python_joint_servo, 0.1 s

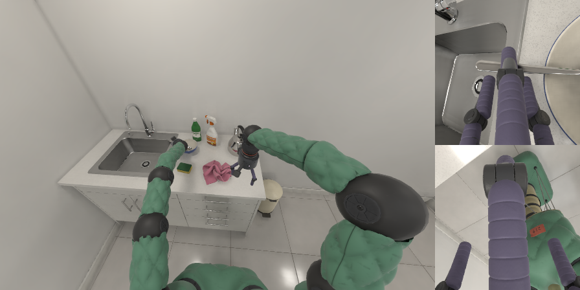R joints -20 19 3 99 -20 68 30, 487 -90 279, 0 0 -100, 0 -100 0, 102. L joints 10 69 5 40 -94 32 76, 888 411 98, 69 50 -52, 48 -86 -20, 32. Torso joints 288. Camera 60 8 855, 74 6 -67, 8 -100 0
right.servo_j([-0.354, 0.333, 0.045, 1.732, -0.357, 1.179, 0.517])
right.gripper.move(0.102)
left.servo_j([0.173, 1.197, 0.089, 0.697, -1.635, 0.551, 1.320])
left.gripper.move(0.032)
torso.move(0.288)

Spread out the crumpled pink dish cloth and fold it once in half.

left.servo_j([0.174, 1.192, 0.094, 0.701, -1.641, 0.550, 1.326])
